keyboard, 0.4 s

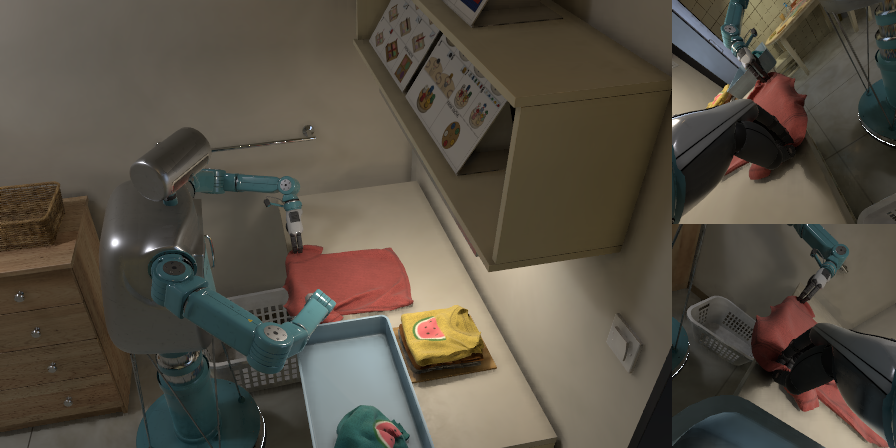R -110 1365 1335, -1 99 11, -12 -11 99, 1, tips 16 42 122, 21 57 124, 4 59 123. L -184 1362 1684, 3 99 -11, -26 11 96, 0, tips 16 -43 122, 20 -58 124, 5 -58 124. Base. Camera 1378, -2 60 80, 100 3 0

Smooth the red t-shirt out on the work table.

R> x1 L> d2 r22 s7 x1
